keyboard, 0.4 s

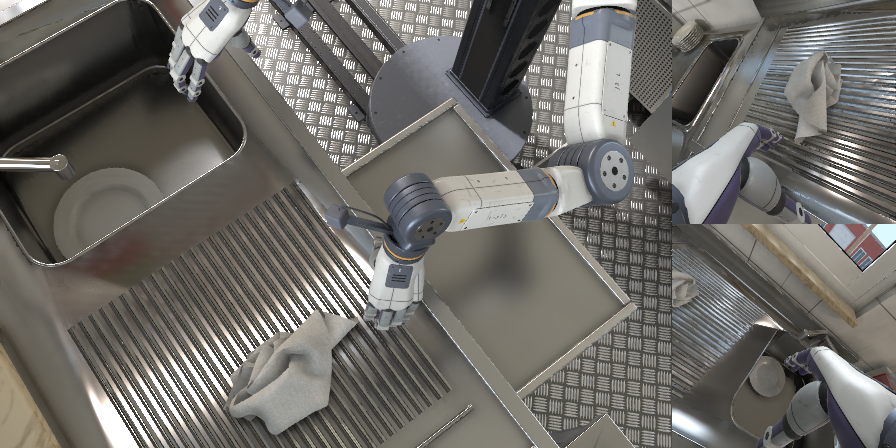R -152 963 585, 0 100 0, -80 0 -60, 96, tips 15 -12 123, 21 106 124, 4 106 125, -13 107 122, -28 104 102. L 82 1099 300, -8 95 31, 8 -31 95, 96, tips 15 12 123, 21 -106 124, 4 -106 125, -13 -107 122, -28 -104 102. Camera 2056, 2 94 34, 100 -2 0

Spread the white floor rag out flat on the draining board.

L> a20 r20 s24 k9 q6 l4
